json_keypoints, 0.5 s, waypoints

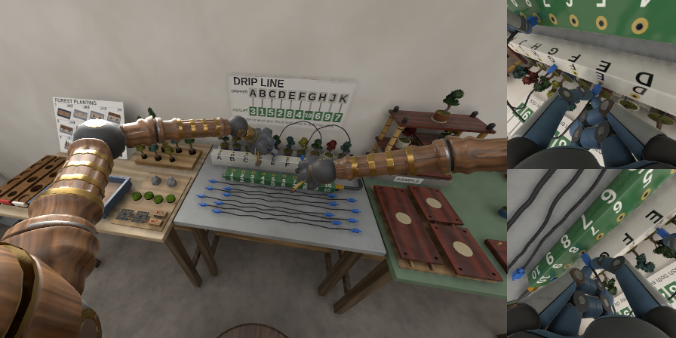R 788 -128 78, 71 3 -71, 71 2 71, 0, tips 0 33 124, 11 0 177, 0 -28 67, -11 0 177. L 887 35 114, 50 -50 -71, -50 50 -71, 0, tips 0 -33 125, 10 0 177, 0 28 67, -11 0 178. Base. Camera 120 13 700, 72 12 -68, 16 -99 0
{"right": {"points": [703.2, -131.3, 162.5, 781.1, -128.4, 70.8, 795.2, -128.0, 84.9], "thumb": [0.0, 32.7, 123.8], "index": [10.8, 0.1, 177.5], "middle": [-0.1, -28.5, 66.9], "ring": [-11.0, 0.0, 177.5]}, "left": {"points": [827.1, 95.0, 198.6, 882.1, 40.0, 106.6, 892.1, 30.0, 120.8], "thumb": [0.0, -32.6, 124.7], "index": [10.0, -0.1, 177.2], "middle": [-0.1, 27.9, 67.1], "ring": [-11.4, -0.1, 178.0]}, "base": [0.0, 0.0, 0.000]}

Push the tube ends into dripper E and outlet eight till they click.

{"right": {"points": [701.0, -131.3, 149.9, 778.9, -128.3, 58.1, 793.0, -127.9, 72.3], "thumb": [0.0, 33.6, 119.3], "index": [-1.1, -0.9, 170.5], "middle": [0.9, 8.4, 26.2], "ring": [0.9, 0.0, 170.5]}, "left": {"points": [826.9, 95.9, 184.5, 881.8, 41.0, 92.5, 891.9, 30.9, 106.7], "thumb": [0.0, -34.3, 121.2], "index": [-1.3, 0.0, 170.5], "middle": [1.0, -8.2, 26.2], "ring": [-1.0, 0.1, 171.8]}}
